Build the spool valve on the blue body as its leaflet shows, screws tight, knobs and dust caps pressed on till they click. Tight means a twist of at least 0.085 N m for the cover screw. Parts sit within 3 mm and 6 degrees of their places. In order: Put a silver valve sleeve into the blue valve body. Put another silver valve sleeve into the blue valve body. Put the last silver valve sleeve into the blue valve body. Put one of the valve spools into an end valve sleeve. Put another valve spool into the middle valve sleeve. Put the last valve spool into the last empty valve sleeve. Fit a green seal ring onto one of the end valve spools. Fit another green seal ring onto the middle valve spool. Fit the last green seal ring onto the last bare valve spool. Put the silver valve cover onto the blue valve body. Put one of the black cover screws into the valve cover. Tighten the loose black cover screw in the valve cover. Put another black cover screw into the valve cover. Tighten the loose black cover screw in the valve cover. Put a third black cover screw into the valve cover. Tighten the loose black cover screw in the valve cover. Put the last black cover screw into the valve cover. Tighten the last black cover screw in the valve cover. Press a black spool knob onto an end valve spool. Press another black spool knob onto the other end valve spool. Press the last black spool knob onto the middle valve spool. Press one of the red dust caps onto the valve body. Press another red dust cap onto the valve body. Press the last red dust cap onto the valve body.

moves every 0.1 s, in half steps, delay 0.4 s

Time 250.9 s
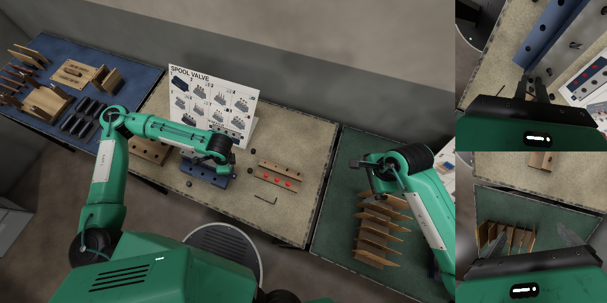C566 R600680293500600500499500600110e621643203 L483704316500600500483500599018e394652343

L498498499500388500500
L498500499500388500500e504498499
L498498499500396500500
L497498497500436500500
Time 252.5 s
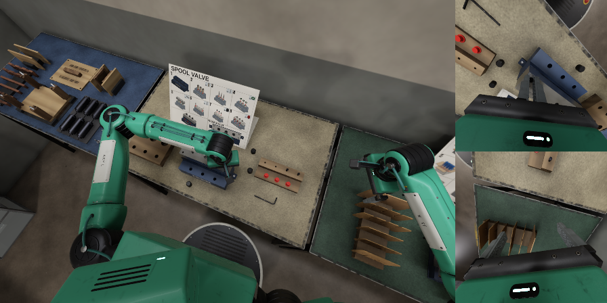C566 R600680292500600500499500600110e621643204 L484704316500600500400500502009e395652343

L496504499500550500500
L496504499500536500500
L496506499500532500500
L496508499500532500500
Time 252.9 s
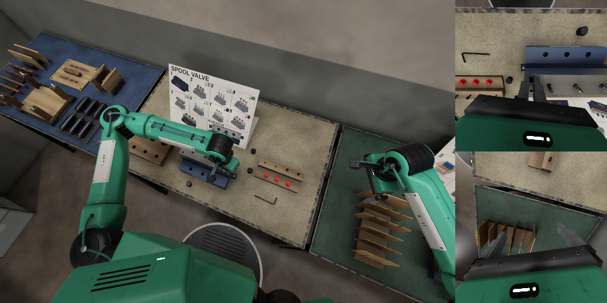C566 R600680292500600500499500600110e621643204 L484704316500600500424500565009e395652343

L496508501500532500500e496500501
L496510501500532500500
L496510501499532502500
L496510499499532502500
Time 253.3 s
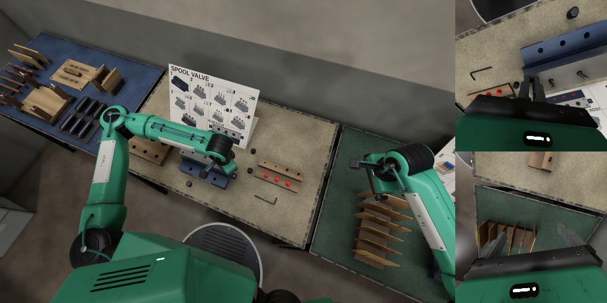C566 R600680292500600500499500600110e621643204 L484704316500600501444500583008e394653343

L496510499500532500500
L496510499500534500500
L496510499500534500500
L496510499500534500500
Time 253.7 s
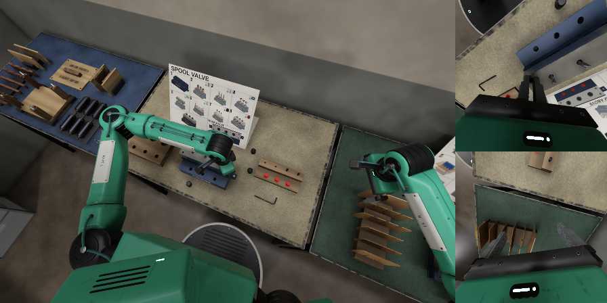C566 R600680292500600500499500600110e621643204 L484704316500600500464500593009e394652343

L496510499500532500514
L496504499500518500509
L496498499500506500500
L496496499
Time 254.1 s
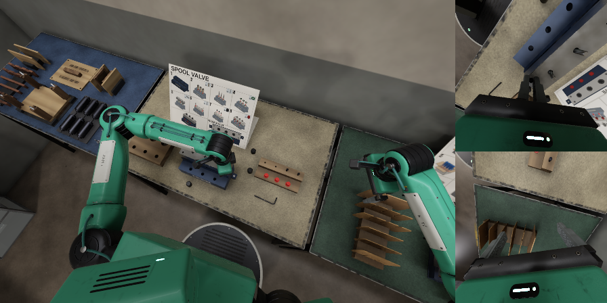C566 R600680292500600500499500600110e621643204 L484704316500600500489500599009e394652343

L498494499
hold
hold
L497498497
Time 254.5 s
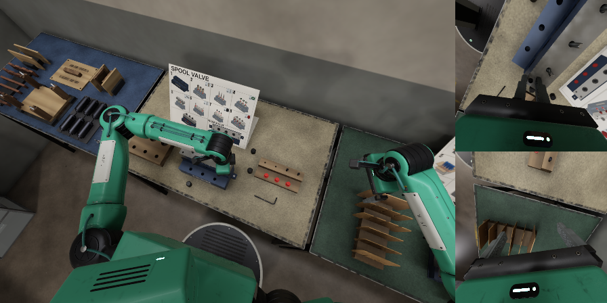C566 R600680292500600500499500600110e621643204 L483704316500600500497500600018e394652343

hold
R496500501500498500460 L496494499
R480508508500492500460 L496478501
R464518517500482500460 L491458501
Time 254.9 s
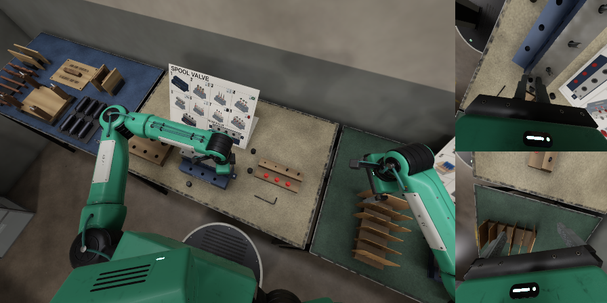C566 R600680292500600500499500600110e621643203 L483704316500600500497500600018e394652343

R453526523500462500500 L468444507500494500500
R449528524500442500500 L441442515500486500500e441466491
R449526524500432500500 L417450523500474500500e412472485
R451524523502430501460 L404460525500464500500e397482478
